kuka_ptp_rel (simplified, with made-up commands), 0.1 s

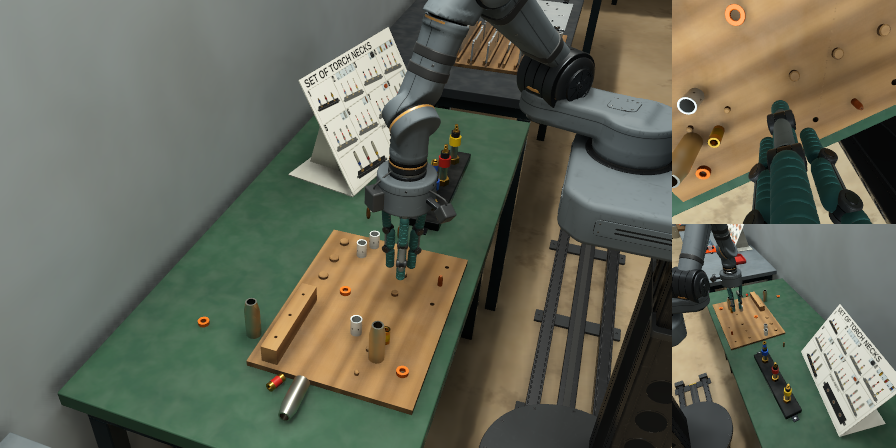R joints 14 -67 38 122 -7 24 32, 405 214 114, 0 -1 -100, 28 -96 1, 29. Torso joints 873. Base. Camera 165 1161 892, 29 -76 -58, -93 -36 0

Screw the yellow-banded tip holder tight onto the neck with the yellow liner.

PTP_REL {A1 -2.99, A2 0.98, A3 2.71, A4 -3.79, A5 -0.36, A6 1.32, A7 -8.19}
